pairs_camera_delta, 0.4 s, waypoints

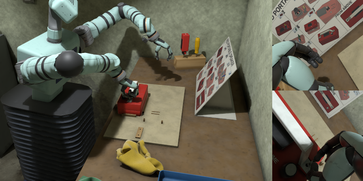R -28 37 1266, -6 86 50, 100 7 0, 0, tips 15 28 91, 16 45 92, 6 38 54. L 146 -175 1470, 1 87 50, -100 -3 8, 41, tips 13 -12 105, 20 -66 105, 6 -66 105. Base. Camera 769, -1 -86 -50

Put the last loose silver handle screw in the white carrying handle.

R: position x=+1 y=+2 z=+2 rotation rx=+0.1 ry=-1.8 rz=+3.0 grip=-1 thumb thumb_x=+1 thumb_y=+5 thumb_z=-2 index index_x=+1 index_y=-4 index_z=-2 middle middle_x=+0 middle_y=+0 middle_z=+0 | L: position x=+0 y=+0 z=+0 grip=+1 thumb thumb_x=+0 thumb_y=+0 thumb_z=+0 index index_x=+0 index_y=-1 index_z=+0
